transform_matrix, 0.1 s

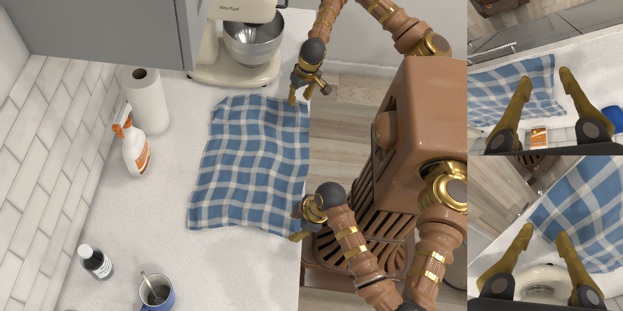R 391 -157 52, 4 0 -100, 82 57 4, 42. L 373 290 53, 25 0 -97, 0 100 -1, 50. Camera 487 723 1118, 7 -51 -86, -99 -14 0
right matrix: -0.572 0.819 0.043 0.391 0.820 0.573 0.003 -0.157 -0.022 0.037 -0.999 0.052; gripper: 0.042
left matrix: -0.969 -0.004 0.246 0.373 -0.005 1.000 -0.004 0.290 -0.246 -0.006 -0.969 0.053; gripper: 0.050

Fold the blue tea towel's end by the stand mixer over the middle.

right matrix: -0.573 0.818 0.042 0.390 0.819 0.574 0.001 -0.157 -0.023 0.034 -0.999 0.056
left matrix: -0.970 -0.004 0.245 0.373 -0.005 1.000 -0.004 0.290 -0.245 -0.005 -0.970 0.057
